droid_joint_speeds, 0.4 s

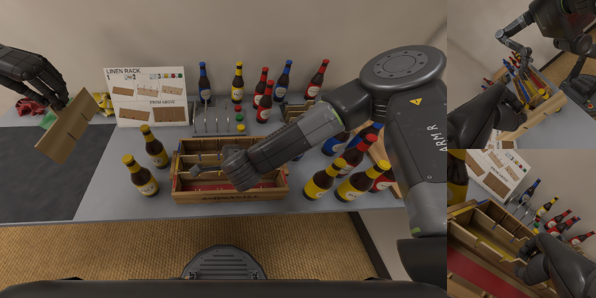R joints 99 14 -124 123 -143 77 -58, 388 -15 899, 8 0 -100, 99 6 8, 14, tips 15 32 124, 21 61 126, 4 61 126, -12 57 122, -28 59 109. L joints 82 69 -52 77 125 -108 -68, 401 397 1151, -1 -11 -99, 3 99 -11, 0, tips 13 -41 124, 16 -55 125, 4 -56 125, -12 -51 122, -28 -53 110. Torso joints 329. Base. Head 0 52. Camera 76 3 1412, 61 0 -79, 0 -100 0

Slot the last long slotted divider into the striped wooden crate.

[0.00, 0.00, 0.00, 0.00, 0.00, 0.00, 0.00, 0.77, 0.000, 0.000, 0.000, 0.000, 0.000, 0.000, 0.000, 0.000, 0.000, 0.000, 0.007, 0.000, 0.000, 0.003, 0.000, 0.00, 0.00, 0.00, 0.00, 0.00, 0.00, 0.00, 1.00, 0.000, 0.000, 0.000, 0.000, 0.000, 0.000, 0.000, 0.000, 0.000, 0.000, 0.000, 0.000, 0.000, 0.000, 0.000, 0.000, 0.000, 0.000, 0.000, 0.00, 0.00]
